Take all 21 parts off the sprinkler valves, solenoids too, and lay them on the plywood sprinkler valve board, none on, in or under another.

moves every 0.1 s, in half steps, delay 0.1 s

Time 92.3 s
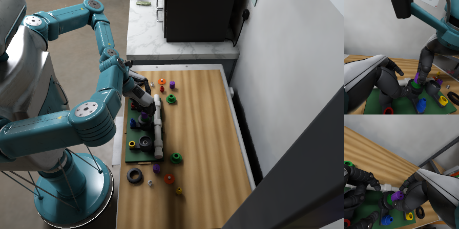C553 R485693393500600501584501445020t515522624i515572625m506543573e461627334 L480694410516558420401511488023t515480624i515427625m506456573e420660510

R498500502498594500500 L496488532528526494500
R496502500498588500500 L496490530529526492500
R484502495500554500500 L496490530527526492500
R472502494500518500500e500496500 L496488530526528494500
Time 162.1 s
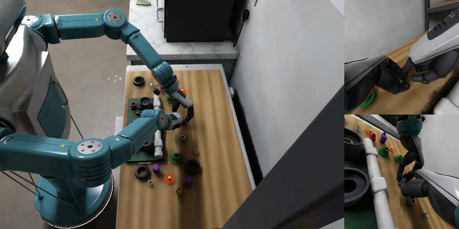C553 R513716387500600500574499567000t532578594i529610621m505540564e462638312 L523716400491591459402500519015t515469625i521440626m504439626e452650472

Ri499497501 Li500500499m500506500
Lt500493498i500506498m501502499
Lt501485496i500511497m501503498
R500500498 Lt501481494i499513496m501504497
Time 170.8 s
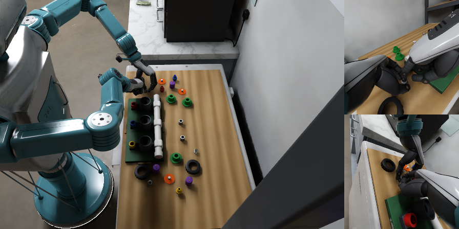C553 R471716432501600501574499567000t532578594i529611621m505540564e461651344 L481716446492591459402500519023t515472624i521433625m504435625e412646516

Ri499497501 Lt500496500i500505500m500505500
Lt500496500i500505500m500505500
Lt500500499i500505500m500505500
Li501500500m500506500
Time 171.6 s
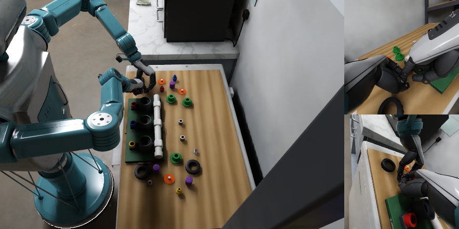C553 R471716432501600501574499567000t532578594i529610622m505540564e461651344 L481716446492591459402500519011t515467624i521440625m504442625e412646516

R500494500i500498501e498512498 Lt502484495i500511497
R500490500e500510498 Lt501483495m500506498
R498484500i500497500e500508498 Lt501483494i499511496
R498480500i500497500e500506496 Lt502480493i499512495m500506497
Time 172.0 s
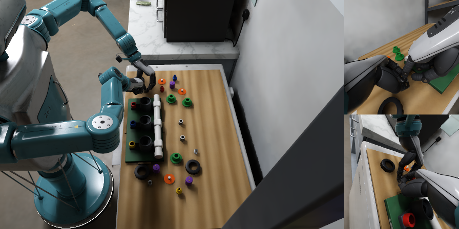C553 R472715432500600500575500567000t532578594i528609623m505540564e461654343 L481716446492591459402500519010t516467624i522441626m504442625e412646516

R498478502i500498500e500504496 Lt502478492i499514494
R500482500i500503499e500506498
Re500504498 Lm500507497
hold
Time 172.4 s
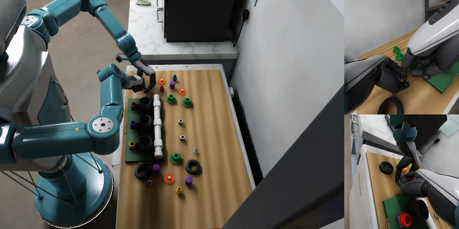C553 R471711432500600500574500567000t532578594i528607622m505540564e461655342 L481716446492591459402500519009t515466624i522441625m504443625e412646516

R500500500
hold
R500498500 Lt502484494i498511496m501505497
R500492500 L500500500t501494498i499504499m500502499
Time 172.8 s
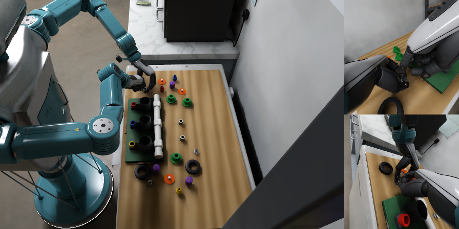C553 R471710432500600500574500567000t532578594i528609622m505540564e461655342 L481716446492591459402500519009t515466624i522441625m503443625e412646516

R500480500 L500498500t500501500i500499500m500499500
R502466494500502500500 Lt500501500i501499500
R503452486500504500500 Lt500501500i501498500m500498500
R504442470500506500500 L500496502t500502500i500498500m500497500
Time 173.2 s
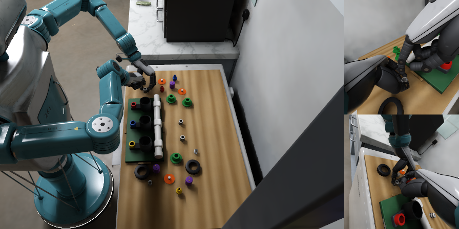C553 R471705431500600500575500566000t532578594i528609622m505540564e461653342 L481716446492591459402500519013t515468624i523439626m503442625e412646516

R505436454500508500500 L502490506t500505500i500495500m500493500
R508438434500510500500 L501482508t500511500i499490500m500488500
R511444419498510502500 L501474510t500515500i499486500m500484500
R512452409498508502500 L503466514t500513500i499488500m501486500
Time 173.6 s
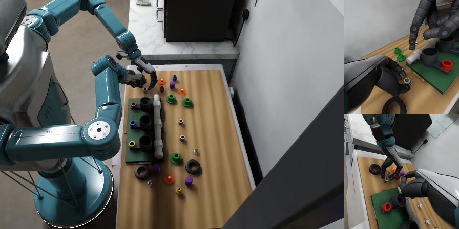C553 R473692420501600501579499561000t532578594i528609622m505540564e463645333 L482713447492591459402500519029t515476624i522431626m503432625e411645517

R512456405500508500500 L503458518502498500500
R513464401500510500500e490488407 L501448518504494498500
R513468399498510502500 L499440514508494499500
R513474399498510502500 L495434510510492501500
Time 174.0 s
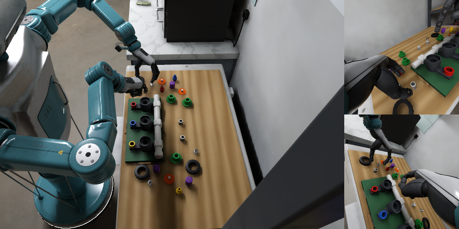C553 R475683399501600501583499556000t532578594i528609622m505540564e462640314 L482703451494592460401500517050t515486624i521421626m504421625e407642518

R513476399498510502500 L492430503508490501500
R513478397498510502500 L488434495508492499500
R513480397500508500500 L487440489508492499500e498476500
R513484401500508500500 L487446485508492501500
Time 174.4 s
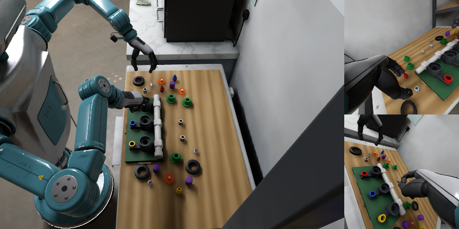C553 R477677377500600500587500550000t532578594i528609622m505540564e455638294 L480689451497594466401501510050t515486624i521421626m504421625e403639519

R512486407498510500500 L485452481508494501500
R512488417498508502500 L485460479506496500500
R509492426500506502500 L487466481504496500500
R508494436500506500500 L489472483504496500500
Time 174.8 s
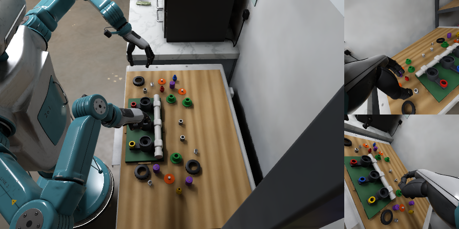C553 R479674357500600500589500545000t532578594i528609622m505540564e444639277 L477679448499596471400500506050t515486624i521421626m504421625e404634518

R508494444500506500500 L489476483504496500500
R507496454 L491480485504496500500
R506496464498504500500 L493486487
R504498476 L495492492
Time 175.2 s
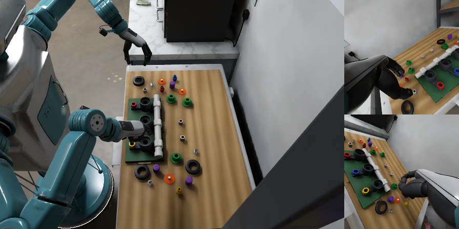C553 R481673346500600501591500542000t532578594i528609622m505540564e435639268 L475674444500596473400500502050t515486624i521421626m504421625e407631517

R503498484500502500500 L496494496502500500500
hold
L500498498500500500500
hold
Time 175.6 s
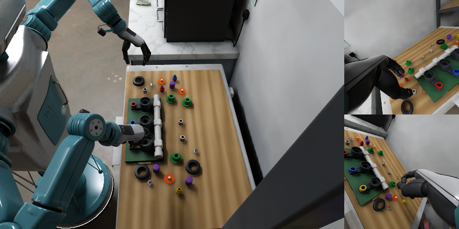C553 R481673343500600500591500540000t532578594i528609622m505540564e432640266 L474673443500597474400500502050t515486624i521421626m504421625e407630517

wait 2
Rt500494508i499500500m500499504
Rt497473524i497499502m500501524
Rt490436532i494497503m500526553
Rt487426521i494496502m499559554
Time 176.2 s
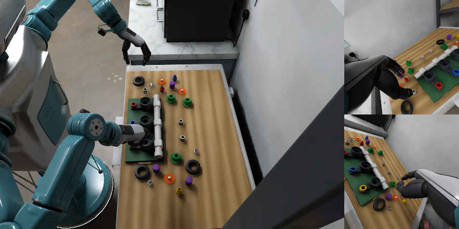C553 R481673343500600500591500540000t531562611i526610622m505538580e432640266 L474673443499597474400500502050t515486624i521421626m504421625e408630517

Rt486440505m499557533
Rt491465496m499537508
Rm500519500
hold
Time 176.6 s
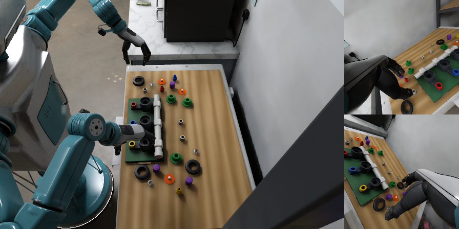C553 R481673343500600500591500540095t516491624i521606624m504598626e432640266 L474673443500597474400500502050t515486624i521421626m504421625e408630517

hold
hold
hold
hold
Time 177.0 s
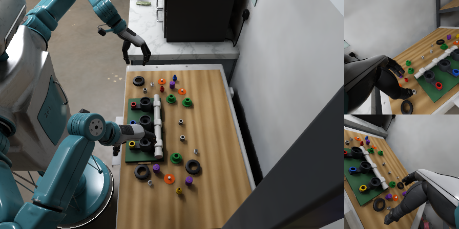C553 R481673343500600500591500540096t516488623i521606624m504606626e432640266 L474673443500597474400500502050t515486624i521421626m504421625e407630517

hold
hold
hold
hold
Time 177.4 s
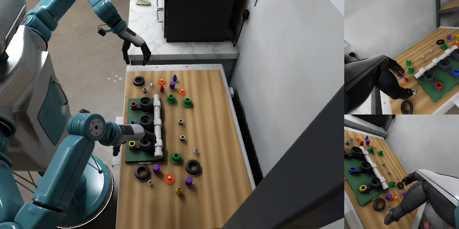C553 R481673343500600500591500540096t516488623i521606624m504606626e432640266 L474673443500597474400500502050t515486624i521421626m504421625e407630517

hold
hold
hold
hold
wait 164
done
